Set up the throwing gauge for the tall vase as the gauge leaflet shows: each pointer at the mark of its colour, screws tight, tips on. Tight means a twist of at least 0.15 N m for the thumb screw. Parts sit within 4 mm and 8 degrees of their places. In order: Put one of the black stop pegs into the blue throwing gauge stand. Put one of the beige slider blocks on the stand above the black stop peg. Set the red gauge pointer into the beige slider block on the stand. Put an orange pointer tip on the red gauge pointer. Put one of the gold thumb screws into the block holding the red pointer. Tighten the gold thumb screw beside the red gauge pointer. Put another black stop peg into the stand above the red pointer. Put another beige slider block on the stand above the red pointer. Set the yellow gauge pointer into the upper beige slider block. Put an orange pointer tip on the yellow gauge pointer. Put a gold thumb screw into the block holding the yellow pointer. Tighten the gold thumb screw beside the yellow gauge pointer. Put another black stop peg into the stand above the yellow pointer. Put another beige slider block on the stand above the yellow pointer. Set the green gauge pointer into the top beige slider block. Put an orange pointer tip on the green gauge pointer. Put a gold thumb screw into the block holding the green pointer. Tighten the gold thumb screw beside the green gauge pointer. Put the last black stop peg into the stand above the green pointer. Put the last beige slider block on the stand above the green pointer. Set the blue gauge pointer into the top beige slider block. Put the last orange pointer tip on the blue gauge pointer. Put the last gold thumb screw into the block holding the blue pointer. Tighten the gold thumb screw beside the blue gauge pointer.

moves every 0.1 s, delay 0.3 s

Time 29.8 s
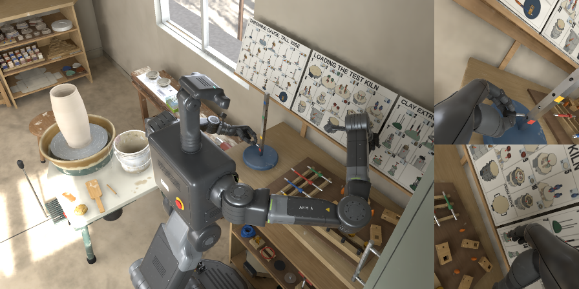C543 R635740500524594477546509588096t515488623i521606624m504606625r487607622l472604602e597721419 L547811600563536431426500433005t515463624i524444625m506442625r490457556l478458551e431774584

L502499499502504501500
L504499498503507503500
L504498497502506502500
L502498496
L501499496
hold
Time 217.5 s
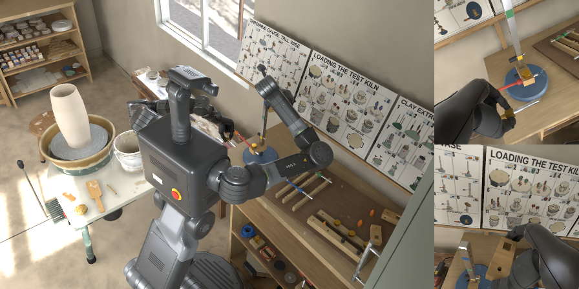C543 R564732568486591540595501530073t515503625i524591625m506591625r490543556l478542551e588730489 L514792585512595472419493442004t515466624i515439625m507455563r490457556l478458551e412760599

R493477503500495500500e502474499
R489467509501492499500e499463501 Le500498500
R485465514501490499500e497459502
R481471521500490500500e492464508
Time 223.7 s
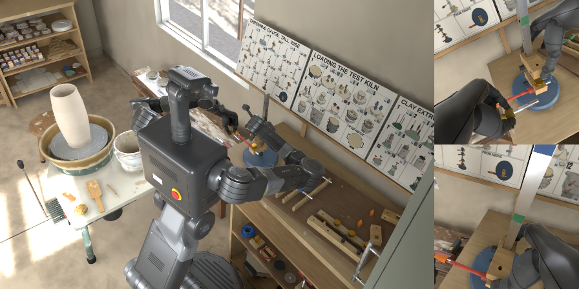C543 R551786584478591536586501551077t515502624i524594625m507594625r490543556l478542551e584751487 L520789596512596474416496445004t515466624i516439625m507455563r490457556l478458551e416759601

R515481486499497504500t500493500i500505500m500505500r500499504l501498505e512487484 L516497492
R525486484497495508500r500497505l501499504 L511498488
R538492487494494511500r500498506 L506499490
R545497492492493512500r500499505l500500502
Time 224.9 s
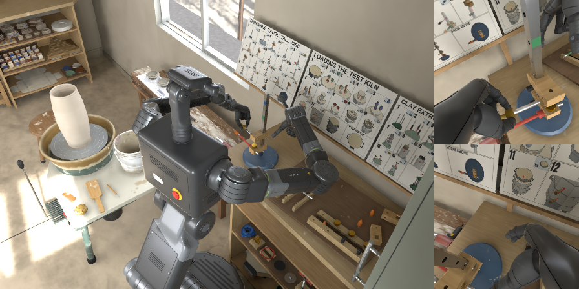C543 R575778577454587518575527561094t515492624i524601625m507601625r490540566l478540558e591742475 L534786601515596476415500448004t515466624i517439625m507455563r490457556l478458551e429761602

L503496495504493503500
L503496494504494502500
L501498496
L501499496
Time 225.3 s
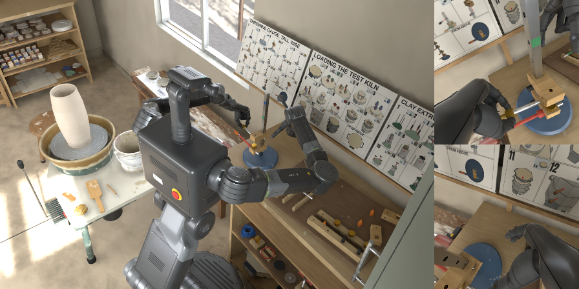C543 R575777577454587519575527560094t515492624i524601625m507601625r490540566l478540559e592742475 L534786601514596477415500447004t515466624i516439625m507455563r490457556l478458551e430761602

L501499497
L501499497
L501499497
L501499496
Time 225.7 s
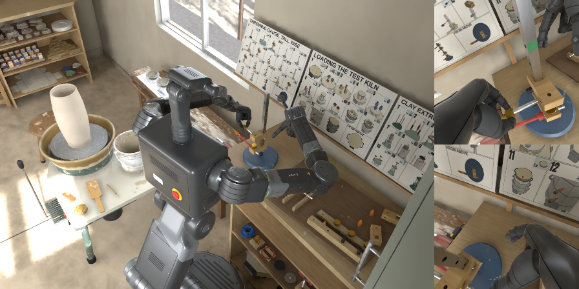C543 R575778577454587519575527560094t515492624i524601625m507601625r490540566l478540559e592742475 L535785600514597481418500442004t515466624i515439625m507455563r490457556l478458551e432761602

L501499495
L501499496
hold
hold
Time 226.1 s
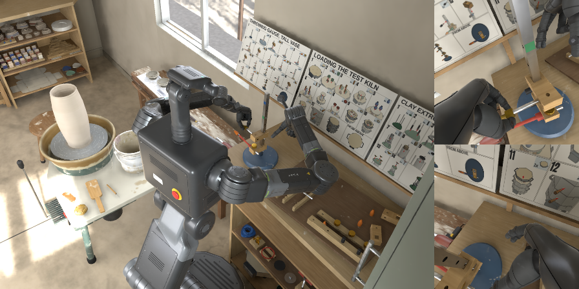C543 R575778577454587518575527560094t515492624i524601625m507601625r490540566l478540559e591742475 L535785599514597481418500442004t515466624i515439625m507455563r490457556l478458551e433761602

L499498499
L497498502
L496499505
L495499506
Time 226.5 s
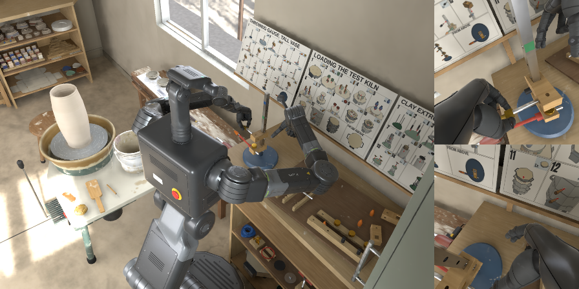C543 R574778577454587518575527560094t515492624i524601625m507601625r490540566l478540559e591742475 L535785599514597481419500442004t515466624i515439625m507455563r490457556l478458551e433761602

hold
L498499501
hold
hold
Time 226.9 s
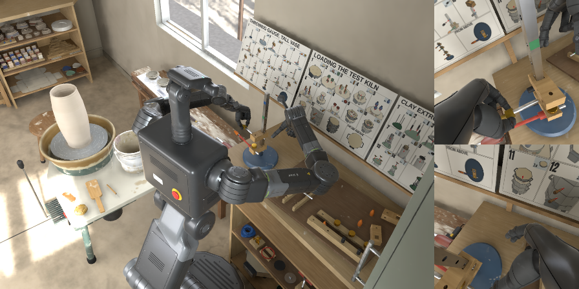C543 R575778577454587519575527560094t515492624i524601625m507601625r490540566l478540559e591742475 L534785600514597481418500442004t515466624i515439625m507455563r490457556l478458551e431761602

hold
L501498498500503500500
L503498496501506500500
L503498496501505500500
L502499496
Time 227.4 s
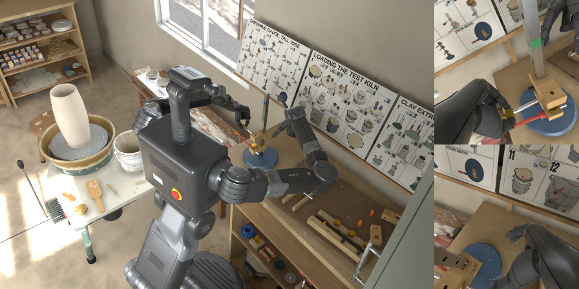C543 R575778577454587519575527560094t515492624i524601625m507601625r490540566l478540559e591742475 L534785601514597481418500443004t515466624i515439625m507455563r490457556l478458551e431761602

L501499496
L501499496
L501499496
L501499497
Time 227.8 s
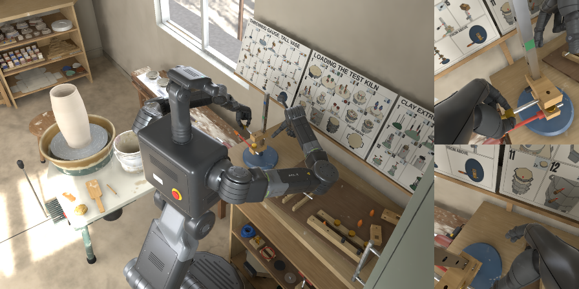C543 R575778577454587519575527560094t515492624i524601625m507601625r490540566l478540559e592742475 L535785600512597481415500447004t515466624i515439625m507455563r490457556l478458551e432760602

L501499496
L502499496
hold
hold
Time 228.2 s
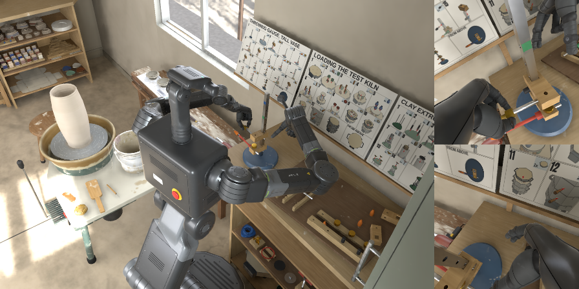C543 R575778577454587519575527560094t515492624i524601625m507601625r490540566l478540559e591742475 L535785599513597481415500447004t515466624i515439625m507455563r490457556l478458551e432761602

hold
L499498499
hold
hold
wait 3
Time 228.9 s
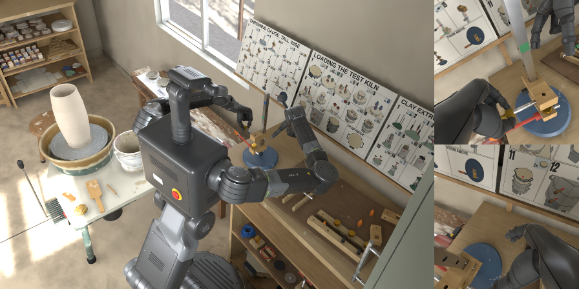C543 R575778577454587519575527560094t515492624i524601625m507601625r490540566l478540559e592742475 L536785598513597481415500447004t515466624i515439625m507455563r490457556l478458551e433761602

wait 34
L503499493
L507499487
L509500484
L510500484
L509499485
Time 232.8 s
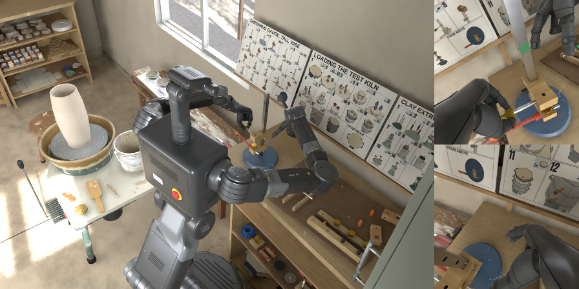C543 R575778577454587519575527560094t515492624i524601625m507601625r490540566l478540559e592742475 L536785597513597480415500447004t515466624i515439625m507455563r490457556l478458551e434761602

L508499485
L506499488
L505499490
L503499494
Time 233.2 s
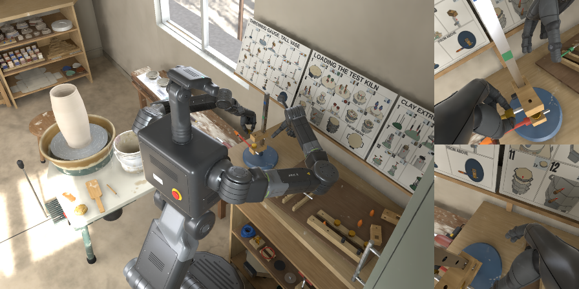C543 R575778577454587519575527560094t515492624i524601625m507601625r490540566l478540559e592742475 L540786591513597480415500447004t515466624i515439625m507455563r490457556l478458551e438763601

hold
hold
hold
hold
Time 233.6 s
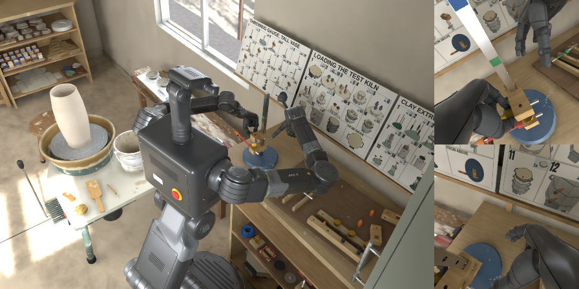C543 R575778577454587519575527560094t515492624i524601625m507601625r490540566l478540559e591742475 L542786587512597481415500447004t515466624i515439625m507455563r490457556l478458551e442764600

hold
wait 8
R508501489499496498500t500502500i500497500m500498500 Lt501489497i502512496
R517505478498493496500t500507500i500491500m500492500 Lt500496499i501504499
R525508468498490495500t500511500i500487500m500488500e508497471 Lt500501500i500499500
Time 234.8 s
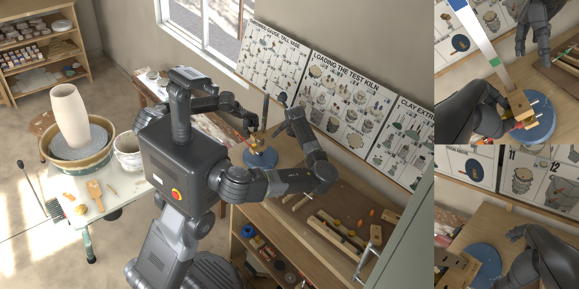C543 R575778577454587519575527560094t515492624i524601625m507601625r490540566l478540559e591742475 L542786587513597481415500447004t515466625i515439625m507455563r490457556l478458551e442764600

R528510463498487493500t500511500i500488500m500488500e508496467 Lt500501500
R531511460497486492500t500511500i500488500m500488500 L499496500t500501500i499498500
R531513460497486492500t500511500i500488500m500488500 L497493502t501502500i500498500
R531513460498486492500t500510500i500488500m500488500 L495487506t501506500i500495500m500500501r500501501l500500501
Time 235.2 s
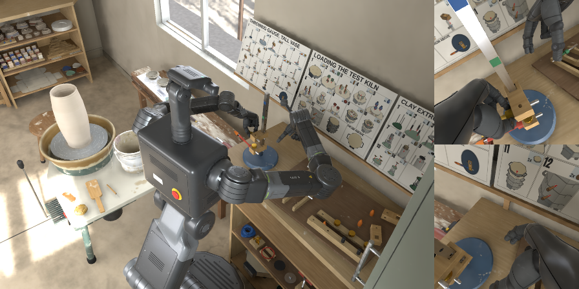C543 R580780570457589513571525566078t515500625i524592625m507593625r490540566l478540559e593742469 L542786588513597480415500447006t515468625i516438625m507455563r490457556l478458551e442764600

R531513459498485491500t500510500i500488500m500488500 L492482508500501501500t500506500i500495500m500500502r500502504l501502503
R530513459498485491500t500509500i500495500m500495500 L487478506501502502500i500497500m500501507r500501503l501503504
R531512459499485491500t500509500i500496500m500495500 L481476501503504503500m500502508r500502506l500501504e491482509
R531512459499486491500t500502499i500497499 L474481486505507504500m500501507r500500504l500500503
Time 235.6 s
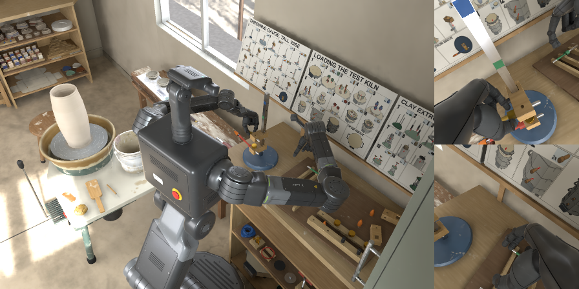C543 R594785553466594502559520578049t515513625i524576625m507578625r490540566l478540559e595741454 L542783589513597481415501447011t516471625i515435625m507455563r490457556l478458551e441763601

R531511459500486490500t501508498i499493499m500493498r500500498l501500499 L471489470506509505500m499500504r500500504l500500503
R530511459500486491500t500501500i500500501m500499500r499500500l501499501e495494467 L479500457508511506500r500500502
R531511459500487491500t501508499i500498500m500497499r500500499l501500500 L493508450509512506500r500500502l500500502
R532511459501487491500t500499501i501502500m500502501r500500501l500500501 L505515449509512505500m500500501
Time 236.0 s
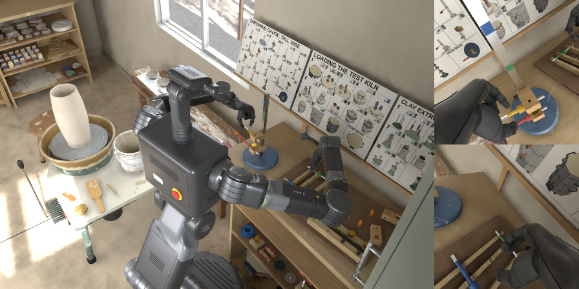C543 R607791536479597494544515589031t515523625i524569625m507570625r490540566l478540559e595741439 L534775588508598484412499452015t515475625i515432625m507457572r490459562l478460556e438756604

R532511458501487491500 L511517453508511505500r500501501l501500501
R531509458501488492500 L510515462506508504500r500501501
R530508458502488492500 L507511471505506502500l501501501
R529508458502488492500 L502506484
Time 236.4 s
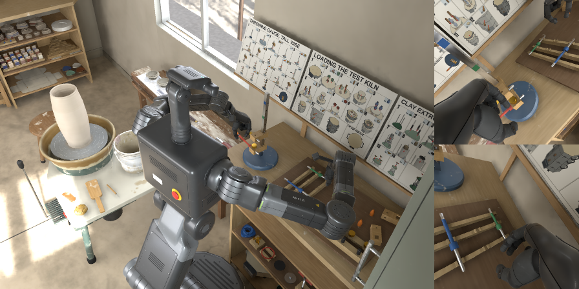C543 R620796519493599492527510596023t516528624i524566625m507567625r490540565l479539559e592739427 L530778570499600496406498466016t515475625i516432625m506457574r490459565l478460559e444758603

R530509459502487491500 L499502494
R529511460503487492500
R528513462503488492500
R521516470503490492500
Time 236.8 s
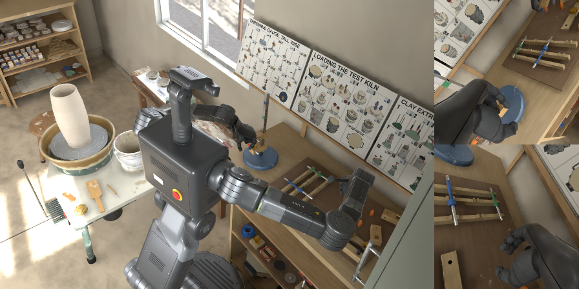C543 R632800503504600493513506599028t515525625i524568625m507568625r490540566l479539560e588738417 L533783558495600503403496475016t515475625i516432625m506457574r490460566l479461560e455761599

R514517480503491493500
R506511490
hold
R499499500500499499500
